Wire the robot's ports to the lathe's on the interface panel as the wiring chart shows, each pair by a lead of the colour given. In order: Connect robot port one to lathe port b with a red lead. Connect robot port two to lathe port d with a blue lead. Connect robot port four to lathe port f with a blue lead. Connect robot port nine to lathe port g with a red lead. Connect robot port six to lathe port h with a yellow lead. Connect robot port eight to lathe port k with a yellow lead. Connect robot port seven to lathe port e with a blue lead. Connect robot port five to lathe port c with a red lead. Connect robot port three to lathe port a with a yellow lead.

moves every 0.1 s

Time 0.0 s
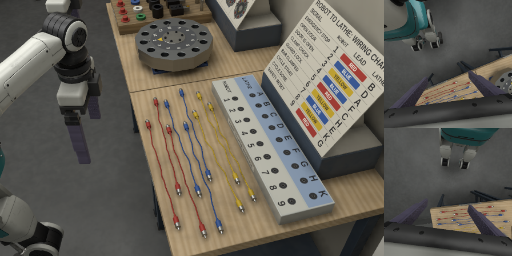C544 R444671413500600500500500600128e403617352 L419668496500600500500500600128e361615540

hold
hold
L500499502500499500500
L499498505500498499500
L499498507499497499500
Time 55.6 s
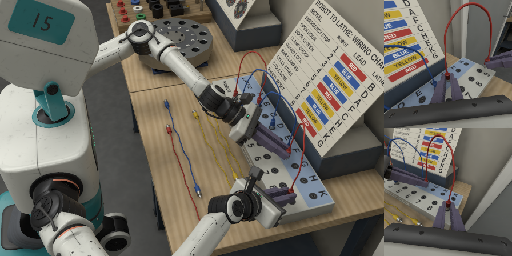C544 R565726416568550553561500421013e476683320 L571726452580550468463500407014e464676525

R507504505 L516504495
R504504504 L510504497
R502503502 L505502498
R501501501
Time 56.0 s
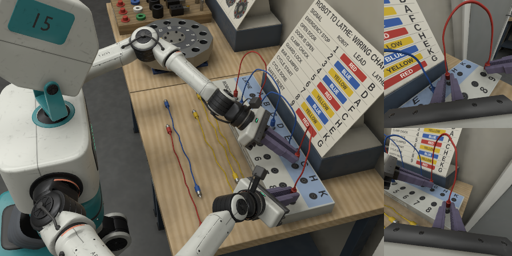C544 R567728418569550553561500421013e478683322 L576728450580550468463500407014e467679520

hold
hold
hold
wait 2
R501503499 L500503500500500499500
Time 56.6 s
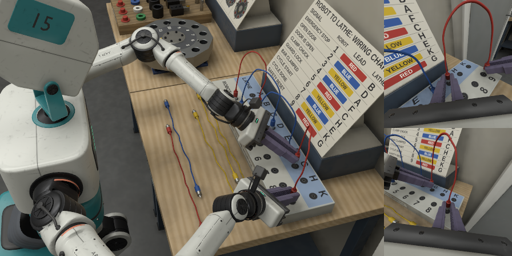C544 R567728418569550553561500421013e478683322 L576728450581550468463500407014e467679520

R501506499 L500506500499500498500
R500507500 L501507500
R500507500 L501507500
R500510500 L500510499
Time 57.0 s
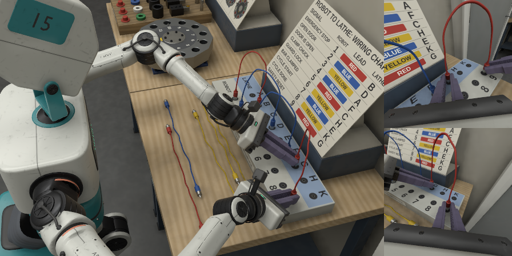C544 R568731418569550553561499421013e478684322 L576731450582548467463500407014e467682521

R500514499 L500514501e501506500
R500517499500501501500 L500517501e501505499
R500519499 L500520501
R500519499
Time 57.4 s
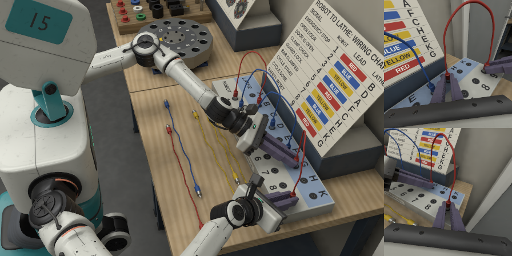C544 R567733418570547553561499420013e479687322 L576733450583545467463500407014e467684522

R500515499
R500509499 L500509501
R500504499 L500504501
R500501499 L500501501
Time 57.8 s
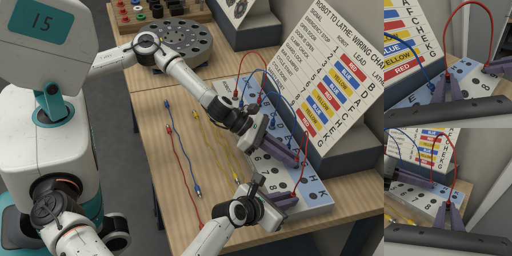C544 R568733418569549553561500421013e479686322 L576733450582547467463500407014e467683522

R500499499 L500499501
R500498499 L500498501
hold
hold
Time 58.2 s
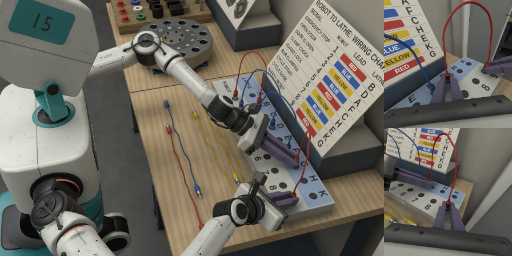C544 R568733418569550553561500421013e479685322 L576733450581548467463500407014e467682521

R500498499500500500510 L499498501500500499510
hold
hold
hold
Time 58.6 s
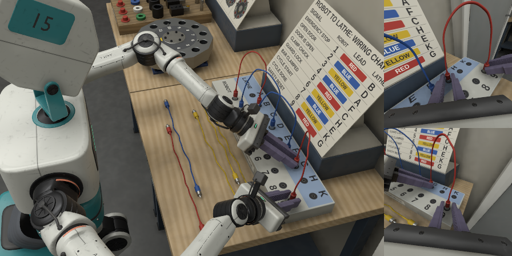C544 R568732418569550553561500421023e479685322 L576732450582548467463500407024e467683521

hold
hold
R498498499e498496499 L498498500
R495493497 L494494502
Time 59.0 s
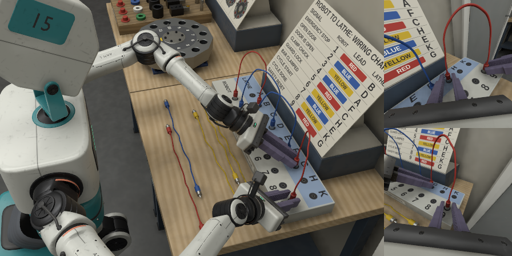C544 R567732418569550553561500421023e478684322 L575731450582548467463500407024e467682522

R492489494 L486490506
R488487491 L478487509
R487487490 L471487512e486486523
R488489491 L466490513
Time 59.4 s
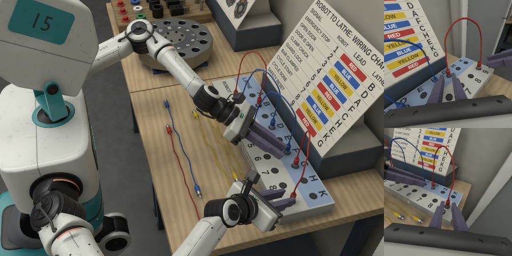C544 R562726414569550553561500420023e473684318 L564726454582547467463500407024e462678530

R488493491 L463494515500500501500
R488496492 L461497517501500501500
R488497494496498501500 L460498518503502503500e476486525
R488498496490495503500 L461499520507504507500
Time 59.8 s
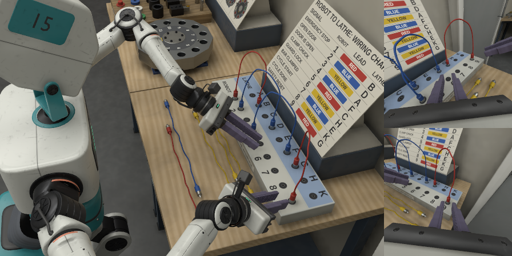C544 R557724410567553552562497422023e468686314 L547724462580551468461502408024e453674543

R486499498487492505500 L465500522511506510500
R485499500485491506500e505484506 L470500522512507511500
R485500501484491506500e507481508 L473500522513507512500
R484500503484491505500e510481512 L475501523513507512500
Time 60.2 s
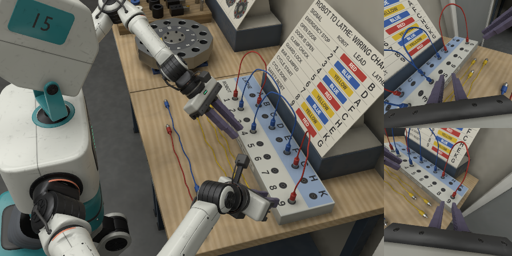C544 R550724411555569546573486433023e470680317 L534724472567568471451512413024e442661547

R484500506484491505500e512479515 L477501525513508512500
R486500508484491506500e514476519 L480501527513508513500
R487501510484491506500 L482501528512507512500
R489502512485491506500 L484502529512507512500
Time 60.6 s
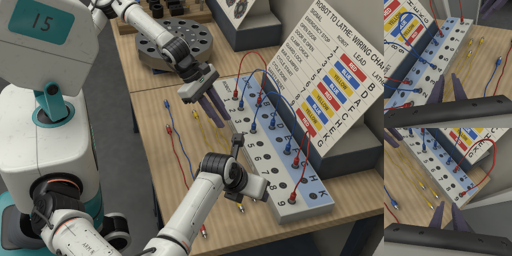C544 R543724414543583534583478449023e476670325 L525724484551583479439518422024e436658549

R490502514485491505500 L485503530513507512500
R491503514484491505500 L487503531513507512500
R492503515484491506500 L488502531512507511500
R493503516485491506500 L489503531512507511500e503496495
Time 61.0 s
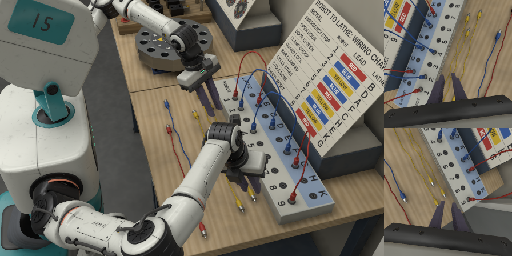C544 R540725421532593518591475467023e484661339 L519725498534594491428519433024e436658549

R494504516485491505500 L490504532513507511500e505495493
R495504516484491505500 L491503532513507511500e507497492
R495504517484491505500 L491504532513507511500e508498492
R496503518485490505500 L492504532513507511500e508498491
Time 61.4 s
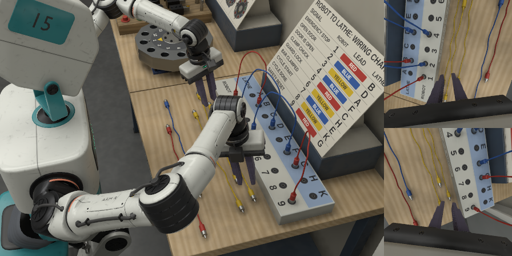C544 R537727428523597499596477486023e490655358 L515727512517598507418518446024e438657546

R496504518485491505500 L492504532513507511500
R496505518484491505500 L493505532513507511500
R496506518484491505500 L493506532513507511500
R496506517485491505500 L492507531513507511500
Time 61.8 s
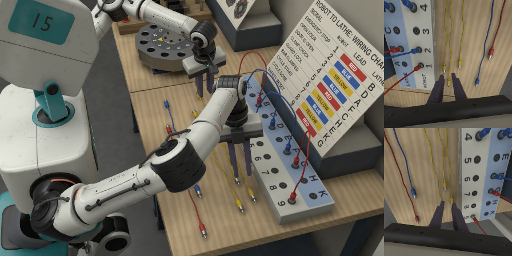C544 R535729436516596478599485505023e494656380 L511729526502597524410512459024e442657543

R497508517485491505500 L492508530513507511500
R497510517484491505500 L493509530512507511500
R497512516485491505500 L494511527511507510500
R497513513488492504500 L495513522510506509500
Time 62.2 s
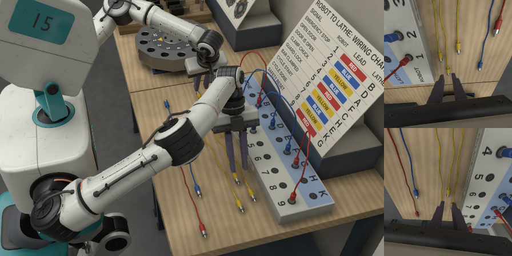C544 R534734444512590458598496521023e494662402 L508734539490591541405503470024e446659540

R498514509491494502500 L497514516509504506500
R500515505494496501500 L498514509506503504500e506503495
R500511503497498501500 L499511504
R500505501 L500505501
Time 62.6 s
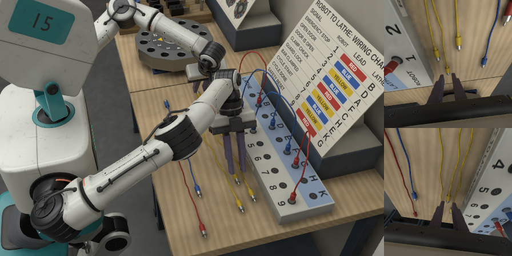C544 R533739446513587452597500526023e493668411 L508739542487587548403500474024e449661538

L500501500500500500500
hold
hold
hold
R500505500 L499505500
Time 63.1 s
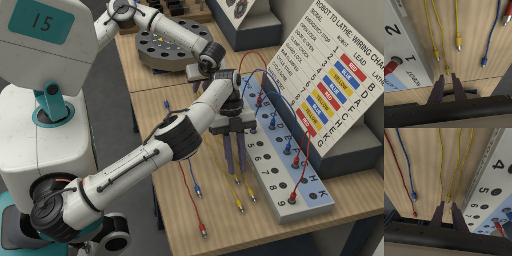C544 R533739446513587452597500526023e493668411 L508739542487587548403500474024e450661538

R499510499 L499510501
R499513499 L499513501
R500513500 L500513500
R500511501 L500510500e502510505
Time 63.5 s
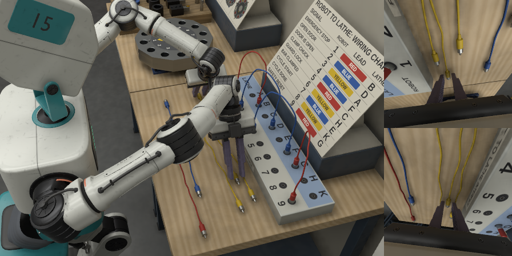C544 R533745445513587452597500526023e494670411 L507744543487587548403500474024e450663539

R500507501 L500507500e502511506
R500503500 L500504500
hold
hold
hold
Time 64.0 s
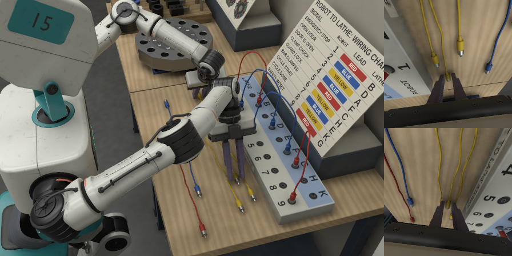C544 R533746446513587452597500526023e494671411 L507746542487587548403500474024e451666541

R500502500500500500477 L500500500500500500476
hold
hold
hold
hold
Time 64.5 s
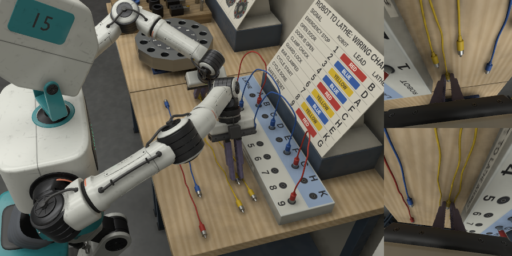C544 R533746446514587452597499526013e494671411 L507746542487587548403500474014e451666541

hold
R499497501 L500495499
R498488501501501500500 L501487496499499499500
R498479500505503498500 L502479490496498497500
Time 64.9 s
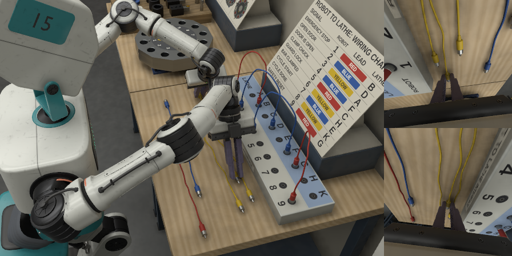C544 R533743446513587452597499525013e494670411 L507743542487587548404501473014e450665541

R499473498510506496500e498475477 L502474483493496494500
R500475495513508495500 L504475479490494491500
R500480493514509495500 L505480477489493490500
R501485492514510495500 L505485476488493490500
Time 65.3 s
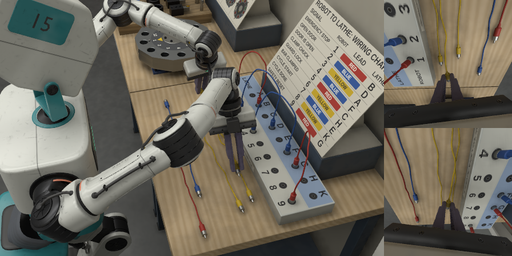C544 R533733444516593467598488514013e493659398 L509733533495594535407508465014e445661543

R502488491514510495500 L506488475488493490500
R502490490515509495500 L506491475489493490500
R502492489515509494500 L506492474489493490500
R502494488514510494500 L507494473488493490500
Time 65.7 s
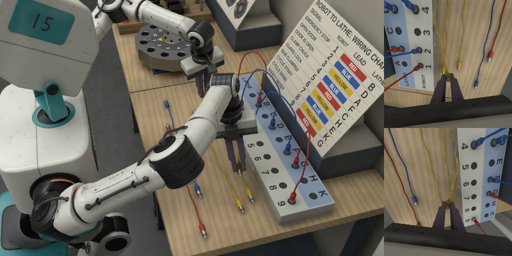C544 R534729440521597486597478495013e493654379 L512728522508598518413516453014e441660546

R503495488514510495500 L507495472488494490500e492499507
R503496487514509495500 L507496472488494490500e492499507
R503496486514509494500 L507496472489493490500e492501507
R504496488514509494500 L508497473489493490500e493503507
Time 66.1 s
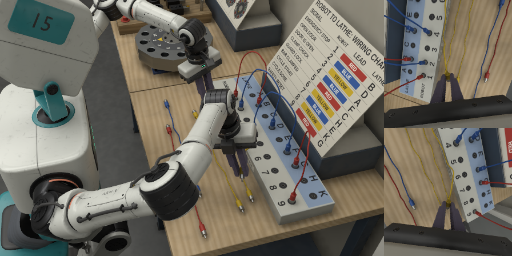C544 R535726434529596504593473475013e490653361 L515726509522598502421519441014e438660549

R504497488514509495500 L509497473488494490500e494503507
R505497488514509495500 L510498473488494490500
R505498488514510494500 L510498473489493490500
R506498489514510494500 L510498473489493490500
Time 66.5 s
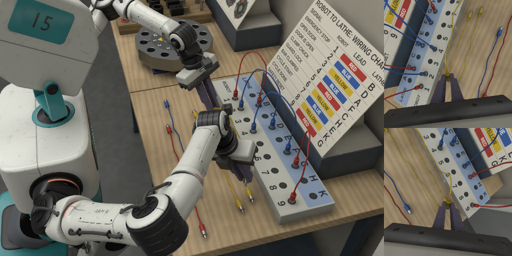C544 R537725429539590519586472456013e485656345 L519725497537592489431520430014e436661552

R506497490514509494500 L511497473488494490500
R507497490514509494500 L512497474488494489500
R508498490515509494500 L513498474488493489500
R509499491515509494500 L514499474489493490500e503500498
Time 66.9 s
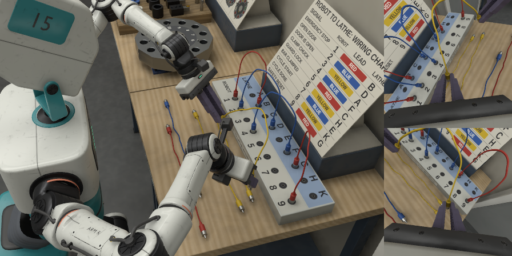C544 R540724424551580532576477439013e480663332 L524724485553582478442516420014e436663553

R511499493514509494500 L515499475489493490500e505499495
R513499494514509494500 L517499476489493490500e508502495
R514500496514509494500e496523485 L518500478488494490500e510506496
R517500498514510494500 L520500479488494490500
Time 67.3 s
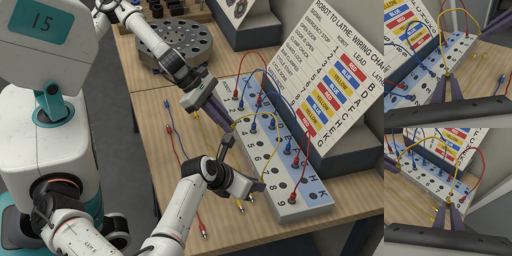C544 R546724422562567541564486425013e477672324 L532724475567569471452510413014e439664550

R520501501514510494500 L521500480489493490500
R525501505514509494500 L523501480489494490500
R531501509513508495500 L526501481490494490500
R535502514509505496500 L525501484493496493500
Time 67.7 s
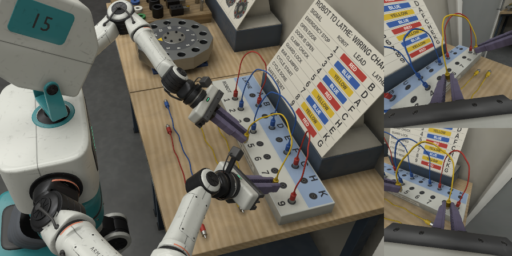C544 R557724424573552543552498415013e480678325 L542725466579553468462502408014e448673548

R535502517e520497523 L523501489497498497500e515509488
R532502518e520493525 L520503492499499499500e512502487
R530502517e518495525 L518503493
R526504515e515498521 L515505494
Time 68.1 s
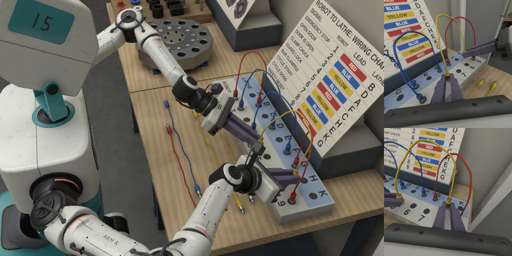C544 R572726431575550544551500414013e489677336 L551725461581550468464500407014e454676542

R520505512e512501517 L513506495
R514505508e508501512 L510504496
R508504505 L506503497
R504503502 L503503499
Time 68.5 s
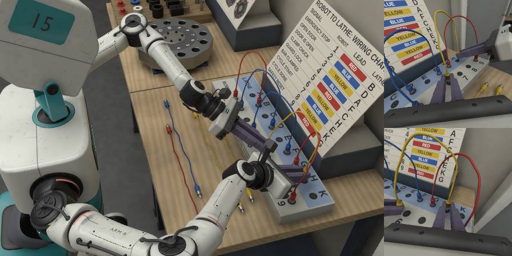C544 R578728435575550544551500414013e493677341 L556728459581550468464500407014e457677539

hold
hold
hold
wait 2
R501501500501501500500 L501502499
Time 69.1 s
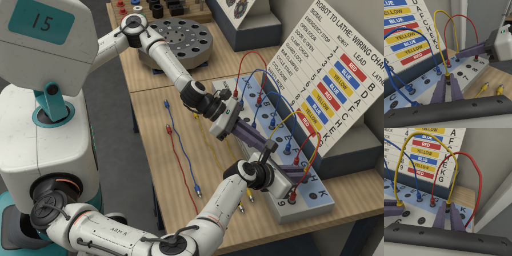C544 R579728436575549544551500414013e493677342 L556728459581550468464500407014e457678539

R501503501 L501504498
R501506501 L501506498
R500508500 L500507500
R500510500 L500510500
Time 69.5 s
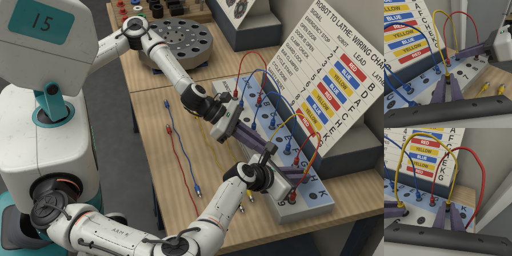C544 R579730436576549544550500413013e493679342 L557731459581550469464500407014e458680538

R500513500 L499513500
R500516500 L500516500
R500519500 L500519500
R500519500 L500518500
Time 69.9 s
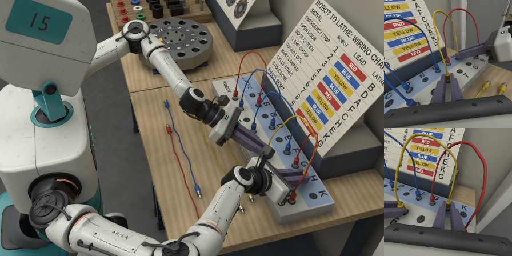C544 R579732436577547544550500413013e494682341 L557733459582547468464501407014e458684539

R500516500
R500508500 L500508500
R500503500 L500503500e500490497
R500500500 L500500500e500488496
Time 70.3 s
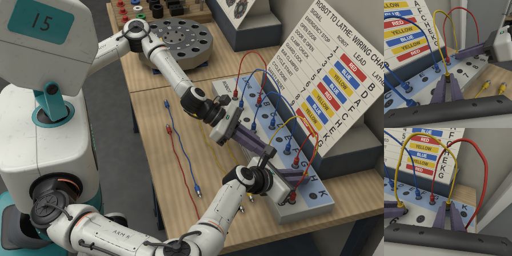C544 R579732436576548544550500413013e494682342 L557733459581549468463500407014e458682539

R500498500 L500498500e499493499
R499497500500500500500 L500497500
hold
hold
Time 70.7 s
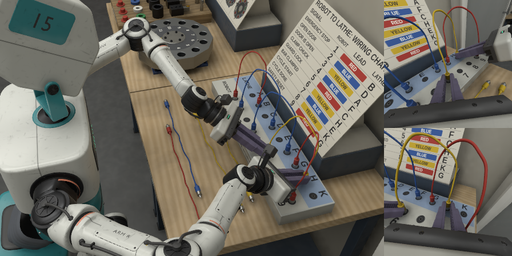C544 R579732436575549544550500413013e494681342 L557733459580550469464500407014e458680538

R499497500500500500510 L499497500500500499510
hold
hold
R499499499
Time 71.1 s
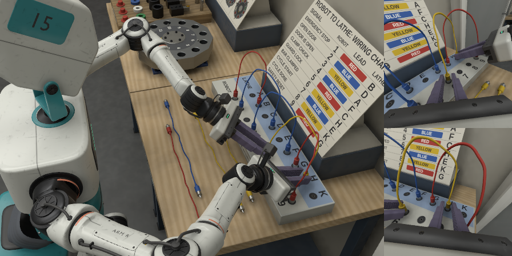C544 R579731436575549544550500413023e494681342 L556731459581550468464500407024e458680538

R500501499
R497497498 L497497502
R491491495e494493493 L492491504
R483488490e489492486 L486487505
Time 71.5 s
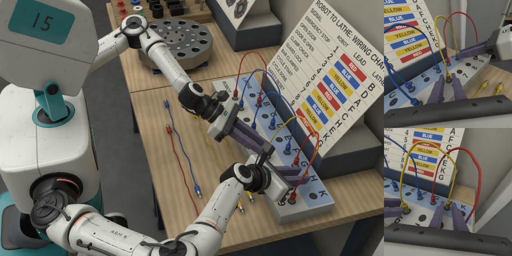C544 R576729434576549544550500413023e492679340 L554729460581550468464500407024e457679540

R476487486e485495480 L482487507
R471489483e481499474 L481489508
R467492481499499500500e479501474 L481492508500501501500
R464496480497498501500e477500475 L479495510502502503500
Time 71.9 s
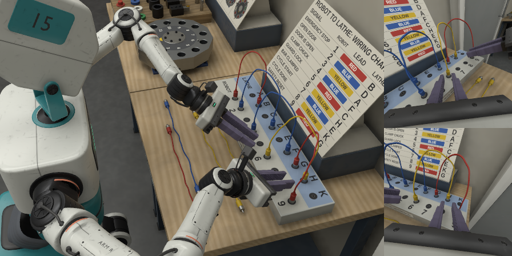C544 R563724426575549544551499414023e484678330 L545725464580551468463500407024e451675545

R464497481493496503500 L477497512506503505500
R469499485489493505500 L478498514509504507500
R475500490486491506500 L480499515511506509500e484469498
R480501493485491506500 L481500516512507510500e485470496
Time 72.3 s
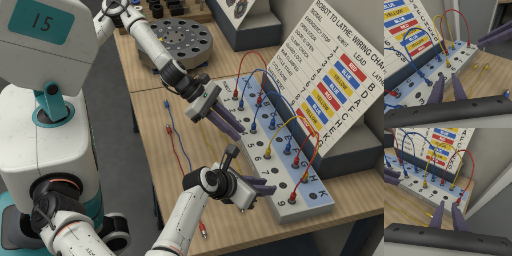C544 R550724420567561542560489421023e476676322 L536724470572563470455509411024e443665548

R483500496484490506500 L482499517512506510500
R486500498484490507500 L482500518512506511500
R488500499485491507500 L483501519512506511500
R490501500485491506500 L485502519512507511500
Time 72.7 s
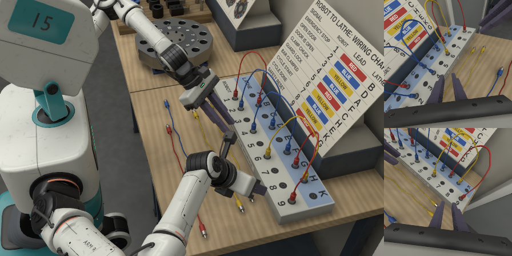C544 R543724419555576535572478435023e477669326 L528724478558578477445517418024e439658548

R492502501485491506500 L486502520512507510500
R494502502485491506500 L488503521512507510500
R494502503485491506500 L490503523512506510500
R496503504485491506500 L491503523512506510500
